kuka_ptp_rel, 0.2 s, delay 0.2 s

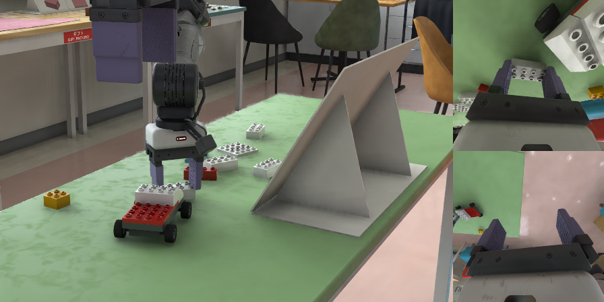R joints 27 61 -17 123 74 -114 41, 401 -382 1045, 0 0 -100, 0 -100 0, 94. L joints 34 39 -87 115 36 -79 22, 290 141 737, 0 0 -100, -84 -55 0, 57. Torso joints 393. Base. Camera 602 -986 1151, -19 94 -29, 98 20 2

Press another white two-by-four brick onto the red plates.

R: PTP_REL {A1 -0.16, A2 0.02, A3 0.01, A4 0.04, A5 -0.06, A6 0.11, A7 0.00}
L: PTP_REL {A1 0.46, A2 0.39, A3 0.31, A4 1.62, A5 0.56, A6 -1.21, A7 0.49}
L: GRIP(47.4)
